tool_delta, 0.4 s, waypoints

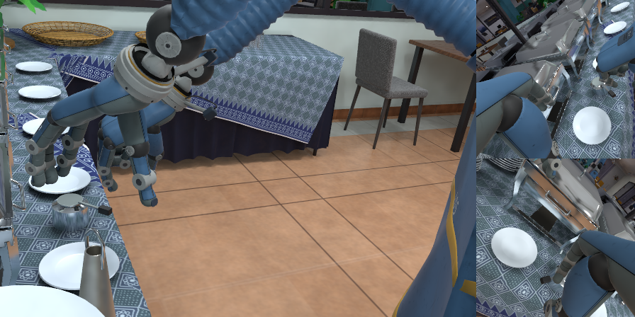R -204 555 1036, -6 99 14, -92 0 -39, 23, tips 27 41 198, 28 109 200, 11 70 120, -18 65 106. L -194 414 766, 0 100 0, 93 0 -37, 154, tips 26 17 196, 37 -167 198, 7 -168 200, -22 -169 194. Camera 690, 4 41 91, 99 -10 0

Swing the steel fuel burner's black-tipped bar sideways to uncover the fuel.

R519531517497497482501t500500500i500501500m500500500r500500500 L500500500500500500500
